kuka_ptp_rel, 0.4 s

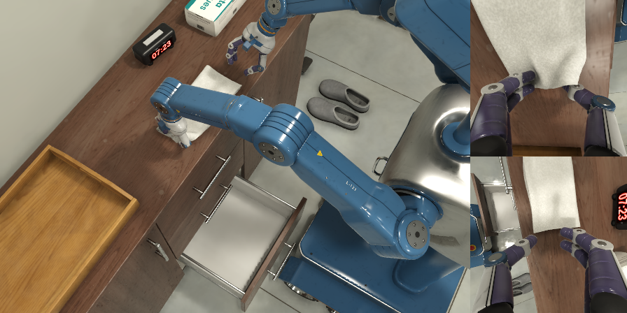R joints 144 -13 88 46 -39 -19, 656 -60 886, 33 35 -88, 94 -12 31, 36, tips 0 -27 145, 12 26 147, -12 26 146. L joints 122 -1 56 3 -58 -17, 711 205 820, 13 -4 -99, -95 29 -13, 41, tips 0 29 145, 12 -29 146, -12 -30 146. Torso joints 556. Camera 213 629 1955, 25 -36 -90, -85 -53 -2

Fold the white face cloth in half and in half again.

R: PTP_REL {A1 0.14, A2 0.01, A3 0.21, A4 0.13, A5 0.05, A6 -0.16}
R: GRIP(36.0)
L: PTP_REL {A1 2.83, A2 0.63, A3 3.29, A4 -0.79, A5 -1.12, A6 -0.17}
L: GRIP(41.9)
L: SET_middle({middle_x 0.0, middle_y 1.5, middle_z 0.8})
